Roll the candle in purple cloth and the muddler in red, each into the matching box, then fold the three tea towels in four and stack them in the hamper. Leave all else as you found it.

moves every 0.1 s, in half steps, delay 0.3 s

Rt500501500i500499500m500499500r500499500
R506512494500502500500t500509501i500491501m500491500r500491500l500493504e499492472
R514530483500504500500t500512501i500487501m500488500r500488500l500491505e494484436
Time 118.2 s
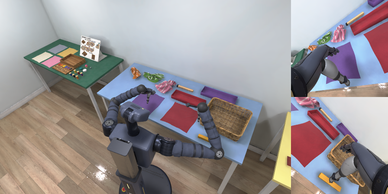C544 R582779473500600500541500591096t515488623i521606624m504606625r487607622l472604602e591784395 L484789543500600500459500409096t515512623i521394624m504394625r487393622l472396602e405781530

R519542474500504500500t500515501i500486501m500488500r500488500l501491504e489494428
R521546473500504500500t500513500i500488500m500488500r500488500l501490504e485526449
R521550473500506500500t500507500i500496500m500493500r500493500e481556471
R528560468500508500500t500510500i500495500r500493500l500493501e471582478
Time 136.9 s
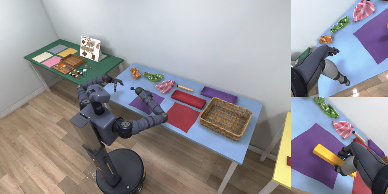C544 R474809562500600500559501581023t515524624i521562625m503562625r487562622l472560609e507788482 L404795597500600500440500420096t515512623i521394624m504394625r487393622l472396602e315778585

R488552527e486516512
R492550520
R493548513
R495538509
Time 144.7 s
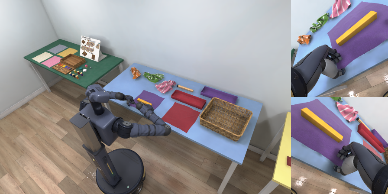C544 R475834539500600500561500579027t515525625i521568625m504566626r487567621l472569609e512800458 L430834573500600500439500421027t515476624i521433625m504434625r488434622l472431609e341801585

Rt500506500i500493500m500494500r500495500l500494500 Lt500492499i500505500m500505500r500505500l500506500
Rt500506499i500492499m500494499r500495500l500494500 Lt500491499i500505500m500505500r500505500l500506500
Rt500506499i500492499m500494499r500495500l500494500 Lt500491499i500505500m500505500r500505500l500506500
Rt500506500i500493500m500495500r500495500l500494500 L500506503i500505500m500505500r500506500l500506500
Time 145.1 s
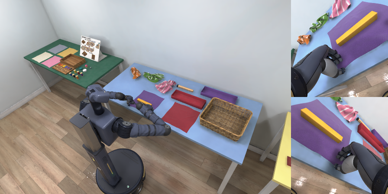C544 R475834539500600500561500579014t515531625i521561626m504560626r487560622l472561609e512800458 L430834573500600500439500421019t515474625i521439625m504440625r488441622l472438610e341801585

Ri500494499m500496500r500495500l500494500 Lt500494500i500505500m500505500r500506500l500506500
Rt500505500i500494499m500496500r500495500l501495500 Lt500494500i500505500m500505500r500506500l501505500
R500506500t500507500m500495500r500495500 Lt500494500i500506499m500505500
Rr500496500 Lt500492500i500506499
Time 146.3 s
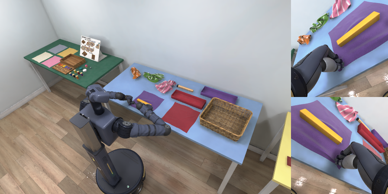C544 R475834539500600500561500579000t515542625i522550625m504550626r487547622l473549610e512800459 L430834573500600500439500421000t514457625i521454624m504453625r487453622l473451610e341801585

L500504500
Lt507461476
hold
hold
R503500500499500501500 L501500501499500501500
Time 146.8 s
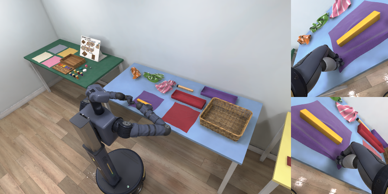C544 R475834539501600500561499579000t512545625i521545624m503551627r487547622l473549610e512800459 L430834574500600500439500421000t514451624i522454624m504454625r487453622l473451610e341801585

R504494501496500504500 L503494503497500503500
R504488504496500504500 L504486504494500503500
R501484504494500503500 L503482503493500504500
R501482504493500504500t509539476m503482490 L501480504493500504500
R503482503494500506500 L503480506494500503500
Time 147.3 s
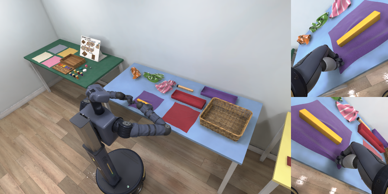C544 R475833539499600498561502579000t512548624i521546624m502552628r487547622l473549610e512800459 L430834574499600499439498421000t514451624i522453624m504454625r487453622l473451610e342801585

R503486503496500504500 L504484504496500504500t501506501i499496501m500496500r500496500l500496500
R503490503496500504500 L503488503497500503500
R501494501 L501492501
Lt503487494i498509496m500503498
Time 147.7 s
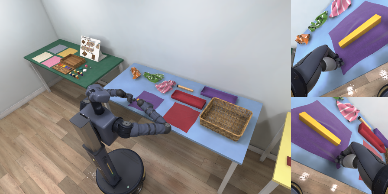C544 R476829540496600494561507579000t512549623i521546624m503552628r487547622l473549610e512798461 L431830575496600494439493421000t514451624i522453625m504453625r487453622l473451610e344799586

Lt505477488i498515493m500506497
Lt505475487i498516493
Lt505477488m501506497
Lt505481490i497511494m502505497
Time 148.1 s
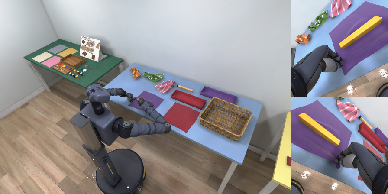C544 R476828540494600493561509579000t512549623i521546624m503552628r487547622l473549610e512797462 L431828575495600493439492421000t513451623i521450625m504451624r487449622l473447610e345798587

Lt505486494i499509496m502505498
Lt506481491i500512495m501507497
Lt507475486i500516493m501510495
Lt505484492i499510495m501507497
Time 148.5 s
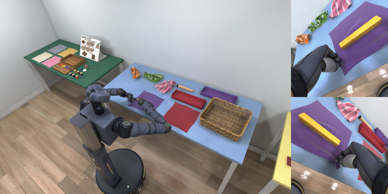C544 R476828540494600493561509579000t512549623i521546624m503552628r487547622l473549610e512797461 L431828575495600493439492421000t511450622i519452624m503449625r487449622l473447610e345798587

Lt504492496i499506497m502504498
Lt504490495i499507497m502505498
Lt505480489i498512494m501508496
Lt506475486i497515493m501509495
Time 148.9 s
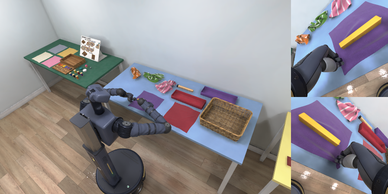C544 R476828540494600493561509579000t512549623i521546624m503552628r487547622l473549610e512797461 L431828575495600493439492421000t513449622i521452625m503450625r487449622l473447610e345798587

Lt505477487i497514493
Lt505477487
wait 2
Lt505476486
hold
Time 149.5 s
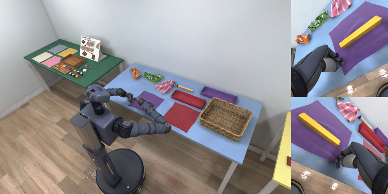C544 R476828540494600493561509579000t512549623i521546624m503552628r487547622l473549610e512797461 L431828575495600493439492421000t514448621i523453624m505449625r487449622l473447610e345798587

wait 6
L500502497501500499500t504482490i497510495m500506497r500498500l499498500
L500506497506500497500t502501498i498497499m499495499r500491500l500494500
L499510496508500494500t501521503i499482502m500486500r500484501l499488500
L500512494510500493500t501527504i499481502m500481502r500488500l500486500
L501512496t502527505i500484502m500486502r500491499l500492500
L501512499i499491500m500494500r500495499l501493499
L500512500
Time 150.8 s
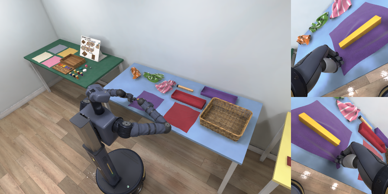C544 R476828540494600493561509579000t512549623i521546624m503552628r487547622l473549610e512797461 L431829575497600497439496421000t513449620i522449624m504445624r487440622l472440610e344799586

L500512500
L500510500l500499500
L499508499
L499506499
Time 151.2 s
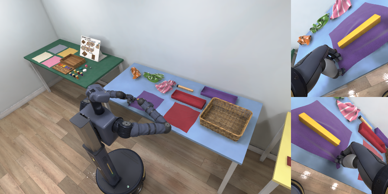C544 R476828540494600493561509579000t512550623i521546624m503552628r487547622l473549610e512797461 L431832574499600499439499421030t515476625i521431626m504431625r487431621l473429609e343800586

hold
L500500500
hold
hold
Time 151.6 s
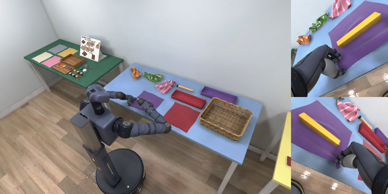C544 R476828540494600493561509579000t512550623i521546624m503552628r487547622l473549610e512797461 L431834574499600499439499421031t515476625i521430626m504431625r487430621l473428609e343801585

L500502500
L500506500
L500508500
L500510500
R501500501 L500508500500500500500
R501500501
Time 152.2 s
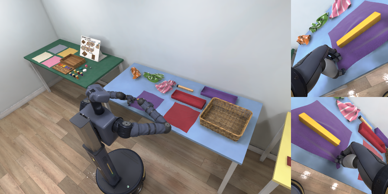C544 R476828540494600493561509579000t512550623i521546624m503552628r487547622l473549610e512797461 L431834574500600500439499421030t515476625i521431625m504431625r487430621l473428609e342801585

hold
Lt500499499
Lm500499500
hold
Lt500497500i500503500m500502500r500503500l500503500
Li500504500m500504500r500505500l500505500
Lt500497500i500505500l500505500
Lt500497500i500505500m500504500r500505500l500505500
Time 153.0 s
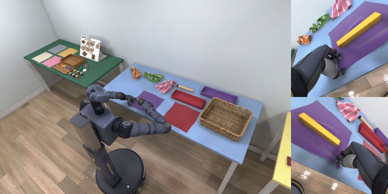C544 R476828540494600493561509579000t512550623i521546624m503552628r487547622l473549610e512797461 L432834574500600500439500421029t515475624i521431625m504431625r487430621l473428609e342802585

Li500505500m500504500r500505500l500505500
Lt500497500i500505500m500504500r500505500l500504500
Lt500497500i500505500m500504500r500505500l500504500
L497506497t500497500i500505500m500504500r500505500l500504500
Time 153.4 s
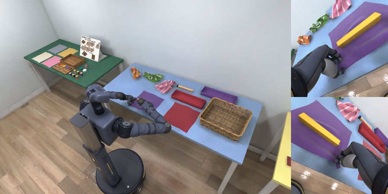C544 R476828540494600493561509579000t512550623i521546624m503552628r487547622l473549610e512797461 L432834574500600500439500421021t515472624i521436625m504436625r487437622l473435609e342802585

Lt500497500i500505500m500504500r500505500l500504500
Lt500496500i500505500m500504500r500505500l500505500
Li500505500m500504500r500505500l500505500
Lt500496501i500506500m500504501r500505500l500505500
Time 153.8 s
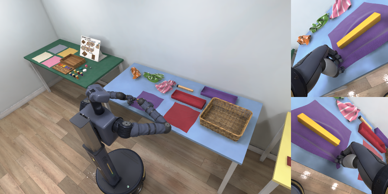C544 R476828540494600493561509579000t512550623i521546624m503552628r487547622l473549610e512797461 L432834574500600500439500421012t515469624i521442625m504441625r487443622l472440609e342802585

L497508500t500496500i500506499m500504500r500505500l500505500
Lt500495500i500507498m500505500r500504500l500505500
Lt500494500m500505500
L500506500t500494500m500505500
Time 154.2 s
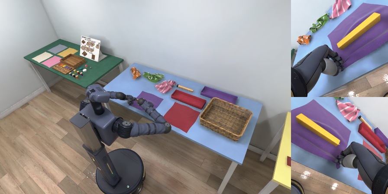C544 R476828540494600493561509579000t512550623i521546624m503552628r487547622l473549610e512797461 L432834574500600500439500421003t515465625i521448626m504446626r487449622l472447609e342801585

Lt500495498i499502499m500501499
Lt500490497i499505499m500502499
Lt501486495i499507497m500503498
Li499507498
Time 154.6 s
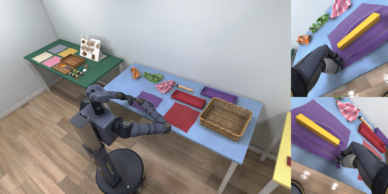C544 R476828540494600493561509579000t512550623i521546624m503552628r487547622l473549610e512797461 L431834574500600500439500421000t515462626i521451625m504451626r487453622l472451609e342801585

L499508501
hold
hold
Lt502486495i500507497m501503499
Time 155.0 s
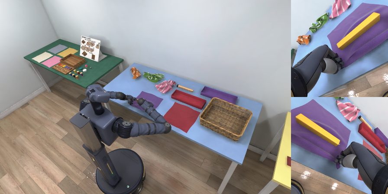C544 R476828540494600493561509579000t512550623i521546624m503552628r487547622l473549610e512797461 L431834574500600500439500421000t515460624i521452625m504452625r487453622l472451609e342802585

Lt503478491i499512495m501506498
Lt504472487i498515493m501507496
hold
Lt504472487m501507496
Lt504473487i497515493
L499506501
R501500501 L501500501497500503500m500508496
R503498503497500500500 L501494501496500504500
L501488501493498504500
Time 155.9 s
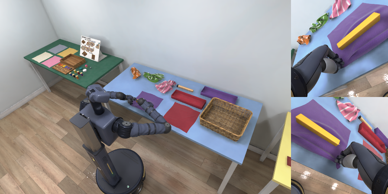C544 R476828540494600493561509579000t512550623i521546624m503552628r487547622l473549610e512797461 L431834574500600500439500421000t515458624i522452625m505451625r487453622l472451609e342801585

R501496504499500501500 L501482504492498506500
R503494506499500501500 L501478504490500507500i497516492
R506492508497500503500 L504478504492500509500
R504492510494500503500 L506480506493500507500t505476488i497516492
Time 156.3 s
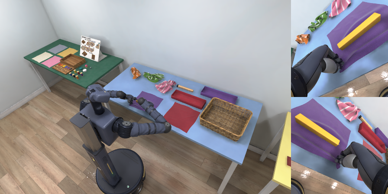C544 R476828540494599492561510579000t512550623i521546624m503552628r487547622l473549610e512797462 L431833574497600496440495420000t513455623i521452625m504454624r487453622l472451609e344801586

R506492511494500503500 L507482507493500504500
R509490511496500504500 L507484510493500504500t502492497i497505498m500500499r500496500l500496500
R510490513496502504500 L509484511493500504500t502491497i498506497
R512490514494500503500 L512484514494500503500t502490496i498508497r500497500
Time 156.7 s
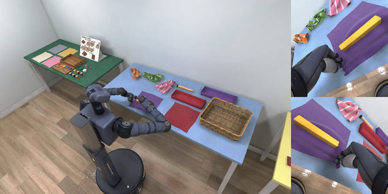C544 R477826542492599489560514579000t512550623i521546624m503552628r487547622l473549610e512796464 L432828575492599490440487421000t514454623i522451625m504453625r487453622l472451609e347798587

R512490514494500503500 L512488517496500504500t503485494i499511495m500503498
R509490514496500504500 L510492515497500503500t503484493i499513495
R509492511497500503500 L509494511497500503500t503485493i499512495
R506494506 L504496507t503485493i498512495
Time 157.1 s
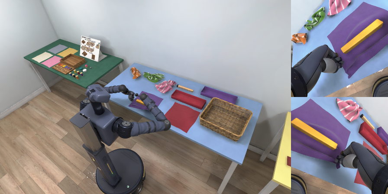C544 R480824545489598485560518578000t512550623i521546624m503552628r487547622l473549610e512794466 L434825578489598485440481422000t514454623i521448626m504452625r487449622l472447609e350796587

R501498501 Lt503486494m501503498
L500500500t503485494
Lt503485493i498513495m501504498
Lt503484493
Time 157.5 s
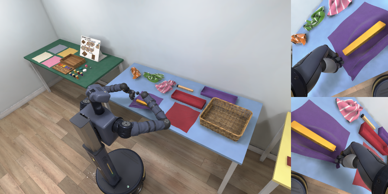C544 R481823547487598483560521577000t512550623i521546624m503552628r487547622l473549610e512793468 L436824580487598484441479422000t514453622i522448626m504451625r487449622l472447609e352795588

Lt503486494i498512495
Lt503489495i498511495m500503498
R500502500
Lt503486493i498513495m500504498
Lt504481491i498515494m501505498
Lt504482491m501505497
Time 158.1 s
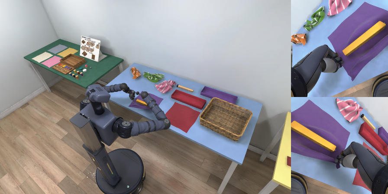C544 R481823547487598483560521577000t512550623i521546624m503552628r487547622l473549610e512793468 L436824580487598484441479422000t514453623i521448626m504451625r487449622l472447609e352795588

Lt504486494i500514495m501504498
Li501514494
Lt504487494i500514494
Lt503488495i499512495
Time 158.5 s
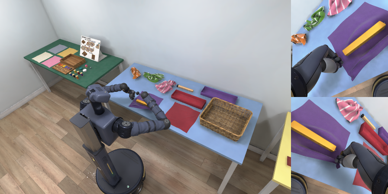C544 R481823547487598483560521577000t512550623i521546624m503552628r487547622l473549610e512793468 L436824580487598484441479422000t513452622i519447626m504451625r487449622l472447609e352795588

Lt504483492i498514494m501505497
Lt504482492i498515494
Lt504482491m500505497
hold
Lt504485493i500516494
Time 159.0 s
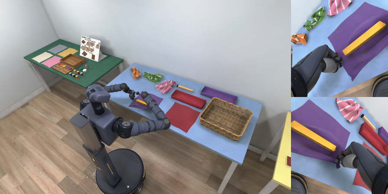C544 R481823547487598483560521577000t512550623i521546624m503552628r487547622l473549610e512793468 L436824580487598484441479422000t514452622i521448626m504451625r487449622l472447609e352795588

Lt504486494i501515494m501504498
Lt504487494i501514494
Li499513495
Lt503484492i497513494m501505497
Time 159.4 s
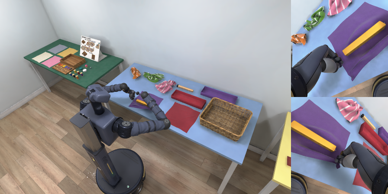C544 R481823547487598483560521577000t512550623i521546624m503552628r487547622l473549610e512793468 L436824580487598484441479422000t513452622i519446626m503451625r487449622l472447609e352795588

Lt503483492i497515494
hold
Lt504482491i498516493m500506497
Lt503485492i499515493m500505497
Lt504485493i499515494
Lt504482491i499516493m501506497
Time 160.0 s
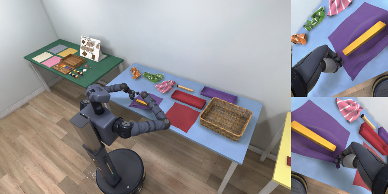C544 R481823547487598483560521577000t512550623i521546624m503552628r487547622l473549610e512793468 L436824580487598484441479422000t514452622i521447626m505450625r487449622l472447609e352795588

Lt504480489i498517492m501507496
Lt504481490i498517492
Lt504482491m500504498
Lt503488494i499508497r500501499
Lt501511504i498487503m500512483r502509491l503504498
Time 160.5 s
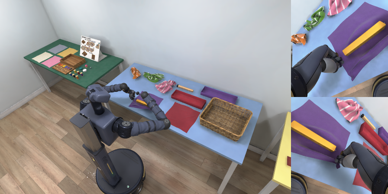C544 R481823547487598483560521577000t512550623i521546624m503552628r487547622l473549610e512793468 L436824580487598484441479422000t514451622i521448626m505450625r487449622l472447609e352795588

Lt499533506i495461502m502513464r503517472l509514485
Lt498551504i496457500m501507455r503512455l509518466
Lt498542500i496463496m501496468r501502460l504508458
Lt501531495i496480495r500495479
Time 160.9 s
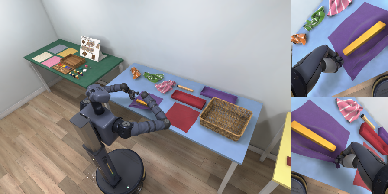C544 R481823547487598483560521577000t512550623i521546624m503552628r487547622l473549610e512793468 L436824580487598484441479422000t515452622i522445627m505452623r488452619l473448609e352795588

Lt501516496m500497495r499497494l499496485
hold
Lt500495500i499507501r500498497l500499497
L496502493501500499500t500485501i499517502r500498497
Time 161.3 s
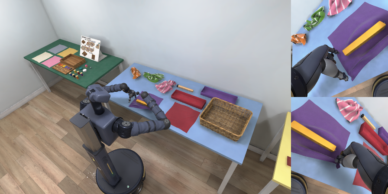C544 R481823547487598483560521577000t512550623i521546624m503552628r487547622l473549610e512793468 L436824580487598484441479422061t514503626i517397625m506458576r491463570l480463565e352795588

L491504486504500496500t500485501i500516501
L488508480507500493500t500487500i500513500
L488510478510500493500t500488500i500511500
L490514479510502493500t500487500i500512500
